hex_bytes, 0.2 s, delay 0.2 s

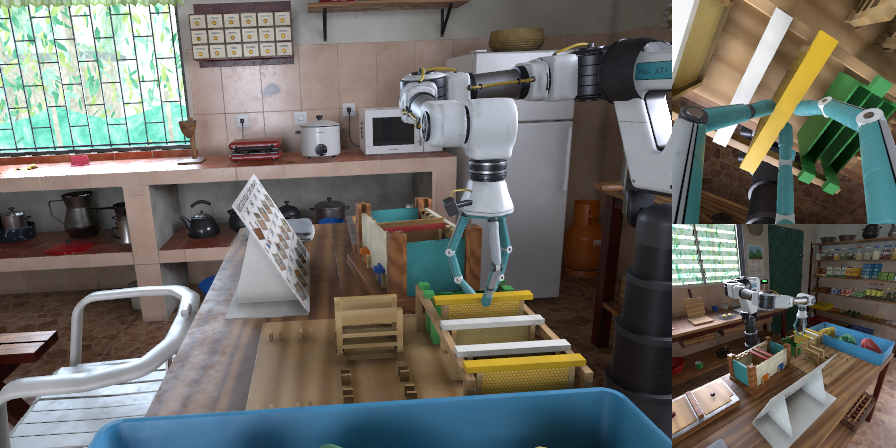R 238 352 798, 0 100 0, -5 0 100, 19, tips 0 -16 200, 13 9 199, -12 9 200. Base. Camera 496, -1 26 97, 100 4 0

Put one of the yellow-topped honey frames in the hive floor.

8088CD6048048007F1FA3800800800800800800800800800800800800
